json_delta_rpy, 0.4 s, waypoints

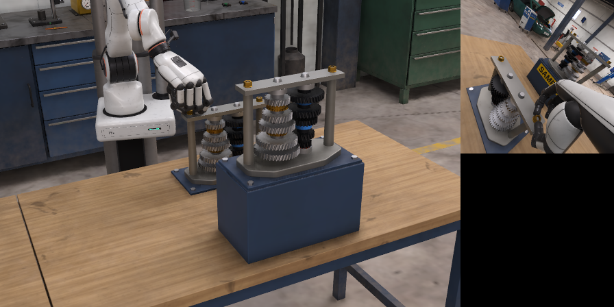R 648 208 1020, 0 1 -100, 70 72 0, 1, tips 17 50 155, 31 80 157, 9 64 101, -14 58 91, -30 57 82. Base. Camera 2315 79 1676, -90 13 -43, 16 99 -2

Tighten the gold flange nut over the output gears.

{"arm": {"position": {"x": -0.1, "y": 0.3, "z": 0.3}, "rotation": {"roll": -0.1, "pitch": 0.0, "yaw": 0.0}, "grip": 0.00, "thumb": {"thumb_x": 9.0, "thumb_y": -0.1, "thumb_z": -1.5}, "index": {"index_x": -5.7, "index_y": 0.2, "index_z": -1.4}, "middle": {"middle_x": 0.0, "middle_y": 0.0, "middle_z": 0.1}, "ring": {"ring_x": -0.1, "ring_y": 0.4, "ring_z": -0.4}, "little": {"little_x": 0.4, "little_y": 0.0, "little_z": -0.4}}, "base": {"forward": -0.1, "left": 0.0, "turn_left": 0.0}}
